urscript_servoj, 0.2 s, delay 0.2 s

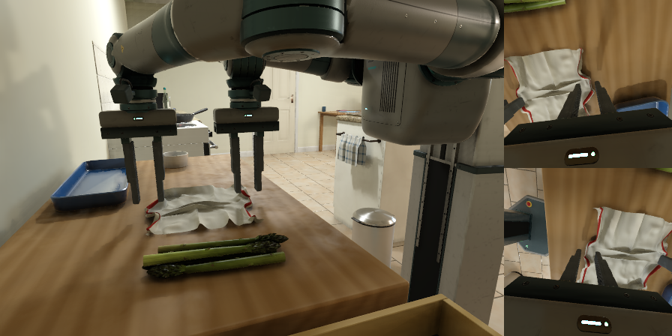R joints 100 0 -103 100 -82 76 0, 485 125 41, -1 0 -100, 99 13 0, 33. L joints 92 29 -95 84 92 -87 -28, 685 167 43, 0 0 -100, 99 12 0, 35. Torso joints 677. Base. Camera 539 742 235, -10 -96 -24, -99 11 -2
servoj([1.7449, -0.0041, -1.7942, 1.7386, -1.4322, 1.3180, 0.0049]) # right
rq_move(188) # right
servoj([1.6071, 0.5113, -1.6518, 1.4675, 1.6075, -1.5118, -0.4927]) # left
rq_move(186) # left
set_torso([0.677])
set_base([0.000, 0.000, 0.0000])

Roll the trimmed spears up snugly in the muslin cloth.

servoj([1.7764, 0.0339, -1.7840, 1.7658, -1.4038, 1.3290, -0.0233]) # right
rq_move(168) # right
servoj([1.6450, 0.5578, -1.6592, 1.5007, 1.6372, -1.5257, -0.4884]) # left
rq_move(164) # left
set_torso([0.674])
